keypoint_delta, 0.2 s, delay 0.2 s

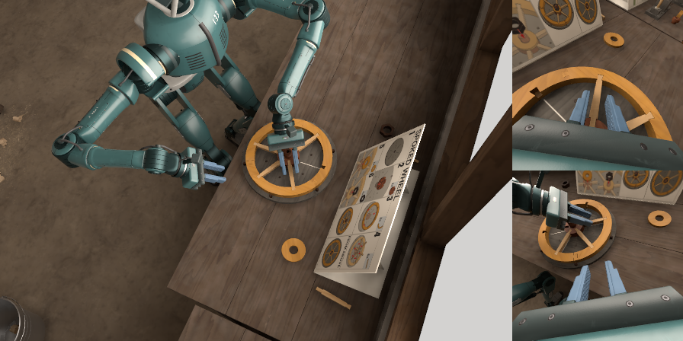R -249 1146 546, 70 71 10, 14 0 -99, 28. L -44 1231 589, 9 64 -76, -99 0 -11, 28. Base. Camera 2081, -11 90 43, 99 12 0

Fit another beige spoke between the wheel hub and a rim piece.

R500500500 L500458500500501500500501500 B500500500
